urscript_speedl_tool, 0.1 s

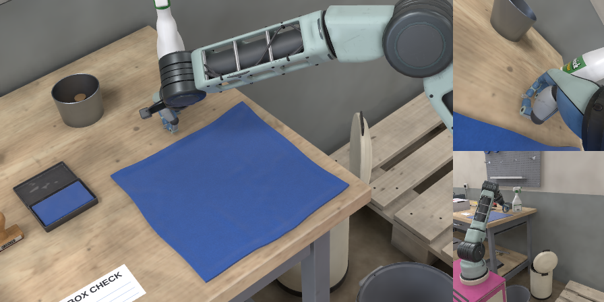R -211 955 1101, 1 100 0, -44 1 90, 0, tips 15 29 90, 16 47 91, 5 37 57, -8 34 51, -18 33 46. Camera 1852, -7 68 73, 100 10 0

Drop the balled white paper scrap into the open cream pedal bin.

speedl(in_tool([-0.007, 0.000, -0.029, 0.00, 0.00, 0.00]), a=5)
rq_move(255)
set_thumb([0.000, 0.000, 0.000])
set_index([0.000, 0.000, 0.000])
set_middle([0.000, 0.000, 0.000])
set_ring([0.000, 0.000, 0.000])
set_little([0.000, 0.000, 0.000])
